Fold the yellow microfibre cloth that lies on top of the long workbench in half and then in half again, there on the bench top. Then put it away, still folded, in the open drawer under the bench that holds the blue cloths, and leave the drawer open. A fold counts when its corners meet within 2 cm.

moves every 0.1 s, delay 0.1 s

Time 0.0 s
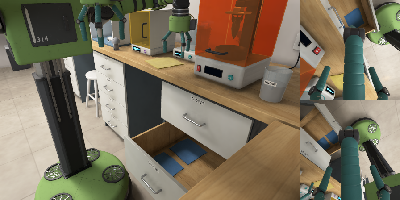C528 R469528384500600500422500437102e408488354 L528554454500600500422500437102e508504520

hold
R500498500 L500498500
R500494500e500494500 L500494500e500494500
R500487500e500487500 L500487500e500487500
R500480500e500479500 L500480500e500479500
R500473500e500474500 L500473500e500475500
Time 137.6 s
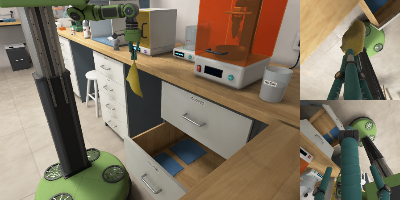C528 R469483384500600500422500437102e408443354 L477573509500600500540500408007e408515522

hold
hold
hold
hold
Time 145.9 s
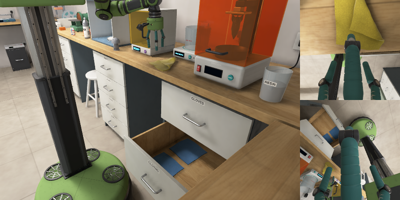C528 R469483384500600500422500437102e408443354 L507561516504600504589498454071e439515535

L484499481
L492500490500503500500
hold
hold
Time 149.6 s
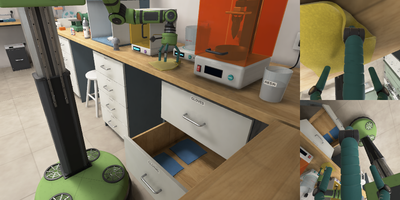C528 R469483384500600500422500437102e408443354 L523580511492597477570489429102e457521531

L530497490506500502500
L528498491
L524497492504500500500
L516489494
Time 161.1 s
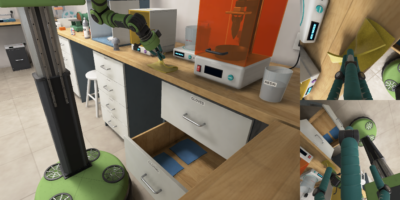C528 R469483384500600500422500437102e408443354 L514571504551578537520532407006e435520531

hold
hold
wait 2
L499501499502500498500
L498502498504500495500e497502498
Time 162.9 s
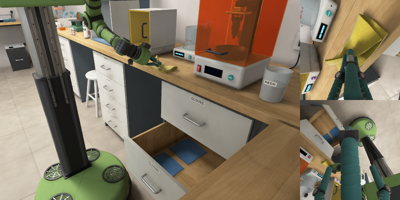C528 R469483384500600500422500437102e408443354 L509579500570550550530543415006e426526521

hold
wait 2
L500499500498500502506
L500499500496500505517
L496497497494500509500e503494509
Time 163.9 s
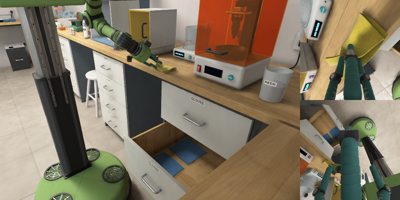C528 R469483384500600500422500437102e408443354 L507578498564562546526539412028e427525523

L488492489484491513503
L493493492483487511500
L497493493482484509503
L499493495482484508500
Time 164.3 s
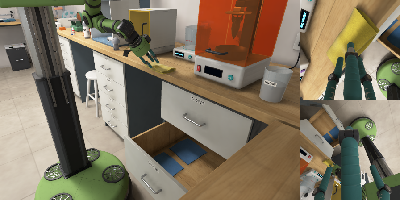C528 R469483384500600500422500437102e408443354 L502575494551577538527528408035e426525523

L501493496482483508500
L502494497483482508503e507512488
L503494498484481507505e510513486
L504496499485480507500
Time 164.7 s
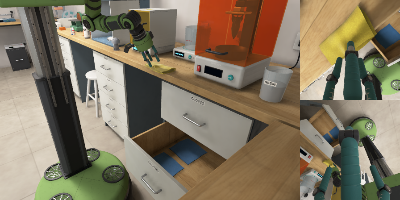C528 R469483384500600500422500437102e408443354 L502573493537588530542513410041e426528519

L505496500486480506500
L505497500486480506500
L505497500487482505500
L505498500490485504500
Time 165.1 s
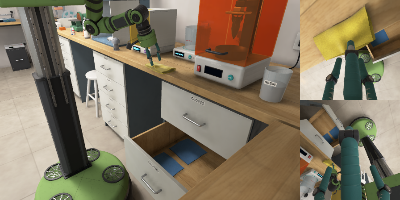C528 R469483384500600500422500437102e408443354 L504572493526594522560502420043e430532514

L504498500493489503503
hold
L501499501498497501500
hold
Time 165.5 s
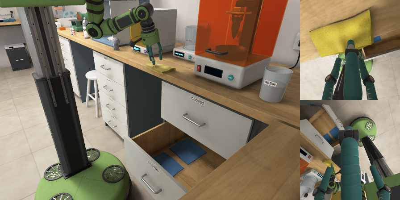C528 R469483384500600500422500437102e408443354 L505571493519597516570497429046e432535511

L500500500
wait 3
L500500500
hold
hold
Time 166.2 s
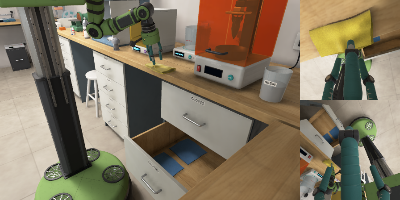C528 R469483384500600500422500437102e408443354 L505571493519597515571497430046e432535510

L505501498499501503500
L512504495499502506500
L523507491498505510500
L531510488498506514500
L535511486497507516500e565503495
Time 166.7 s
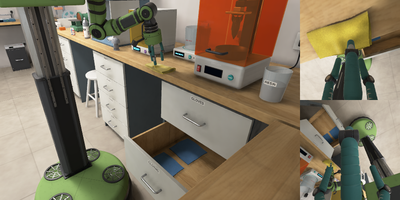C528 R469483384500600500422500437102e408443354 L508572492515598514570500428046e438536510

L535511485496507517500e566496501
L529510488497506514500e555491505
L521510491498505510500e541490506
L514511494499503506500e525492505
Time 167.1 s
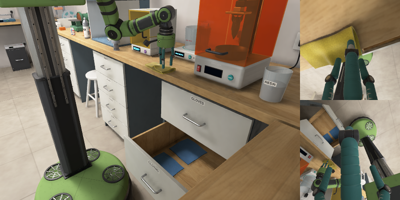C528 R469484384500600500422500437102e408443354 L519576487498600509563508423046e458536510

L509514496e514495504
L506516497e506497502
L503517498
L502513499
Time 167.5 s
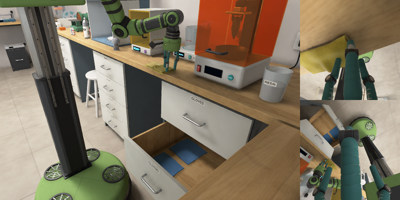C528 R469483384500600500422500437102e408443354 L522579486493599509561511421046e464534511

hold
hold
hold
hold
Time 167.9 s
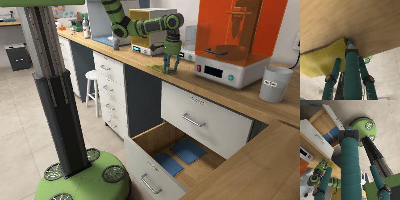C528 R469483384500600500422500437102e408443354 L523582486493599509561511421046e464534511

hold
L500503500
L500504500
L500504500499501500500
L500504500499501500490
L498504501500501501500
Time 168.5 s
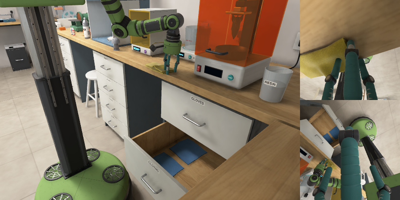C528 R469483384500600500422500437102e408443354 L523582486493599509561511421047e464534511

L497504503500501501490
L496504504501501501490
L495504506501500502490
L495503506501500502490
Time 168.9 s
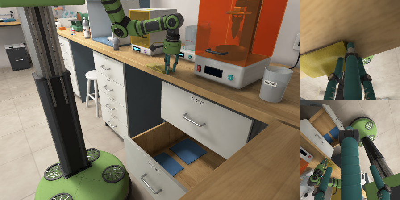C528 R469483384500600500422500437102e408443354 L522582486493599510560512421029e464534511

L495504507501500502490
L495503506501500501490
L495504506501500501491
L496503505501500502493
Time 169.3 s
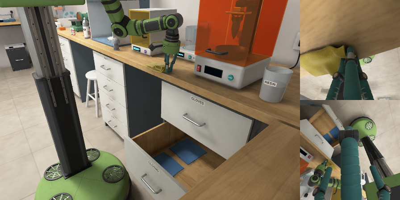C528 R469483384500600500422500437102e408443354 L521582488492599511560513421014e464534512

L496504505502500502493
L497504504501500502494
L498504503501500501494
L498504502500499501494
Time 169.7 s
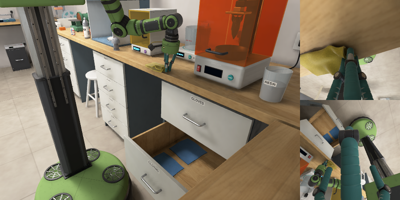C528 R469483384500600500422500437102e408443354 L520582488491599512559515421011e463534513

hold
hold
L497496505498500499500e494495511
L494488509495500496500e489489522
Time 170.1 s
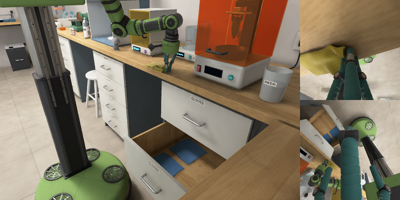C528 R469483384500600500422500437102e408443354 L520582489491599512560515421011e463534513

L491478514491501493500e478484533
L488470517487501490500e465484533
L485467520484501487500
L482469523482501486500
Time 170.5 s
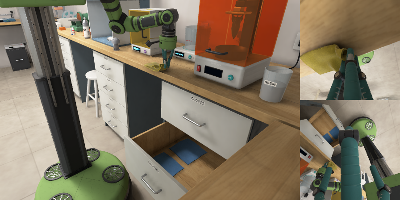C528 R469484384500600500422500437102e408443354 L518577492497600505560505420010e458530520

L481474526481501485500
L481481528481501484500
L481488530481501484500
L481495530481501484500
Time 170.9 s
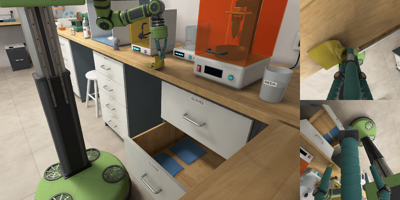C528 R469483384500600500422500437102e408443354 L512568499513598485558480421010e439526525

L482501528481501483500
L483507526481501483500
L484513524481500483500
L486517522481500484500
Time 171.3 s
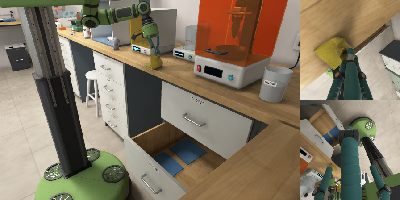C528 R469483384500600500422500437102e408443354 L507567507527591467552458426010e421523522

L488521519482500485500
L490521515483500486500
L493519511486500488500
L495515507490500490500
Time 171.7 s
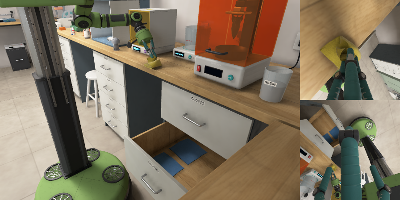C528 R469483384500600500422500437102e408443354 L502573514542574448541433438010e414524517

L497509504494500494500
hold
hold
L500501500
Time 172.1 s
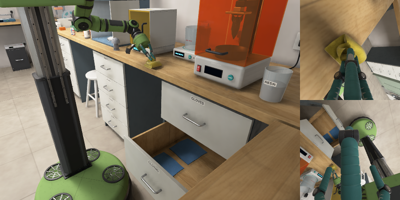C528 R469483384500600500422500437102e408443354 L501577516549565442535424445010e414526514

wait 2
L499503498
L498504496500500501504
L497505496505500503500
L498503497512499505508
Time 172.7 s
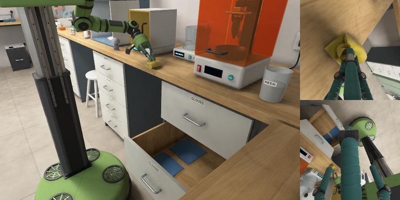C528 R469483384500600500422500437102e408443354 L501578516549565441535424445010e414526514

L499502499517498506500
L500501500520498506510
L500501501520498505500
L501500502521498505500
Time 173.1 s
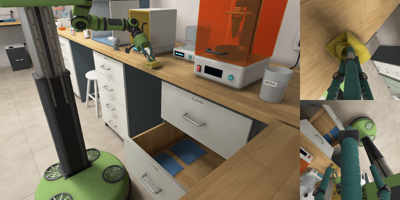C528 R469483384500600500422500437102e408443354 L500578515545575452540435435021e411524513

L501501502521497503496
L502500502520497501500
L501500502514497500500e493498496
Le495492506
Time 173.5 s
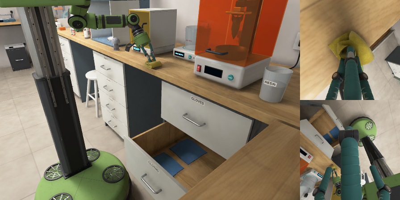C528 R469483384500600500422500437102e408443354 L500579515543586471544453424017e409524512

L501500501503499500503e497487515
L501501501505499500500e496489512
L501501501510498499513
L501501502515497499500
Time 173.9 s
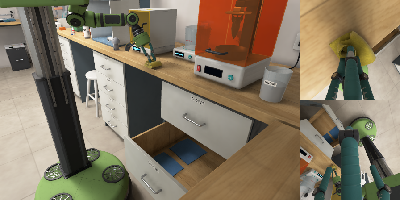C528 R469483384500600500422500437102e408443354 L500578515543588479546458421020e407521515

L501501503518496499511
L502500504515496499500
L503500505511497498512
L503500508506499497500
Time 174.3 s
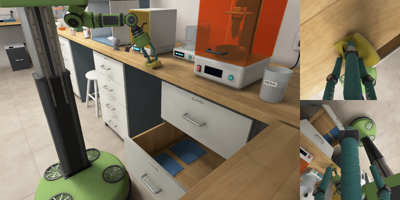C528 R469483384500600500422500437102e408443354 L501579516545589493548470417041e406522511

L503501507503500498508
L504500508502500498500
L503501506501500498500
L503501506
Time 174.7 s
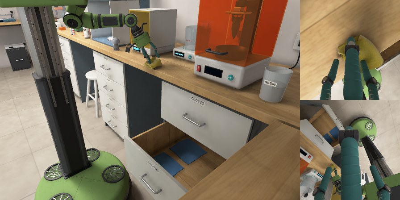C528 R469483384500600500422500437102e408443354 L502578518547588500548474416059e406523510

hold
hold
hold
hold
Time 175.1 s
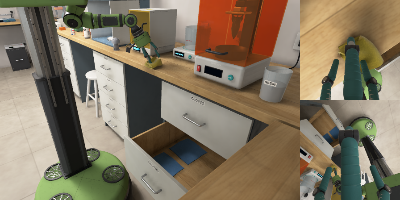C528 R469483384500600500422500437102e408443354 L502578519548588500548474416059e406522511

L500498501
L499493500
L498488500
L496484499
L496477498
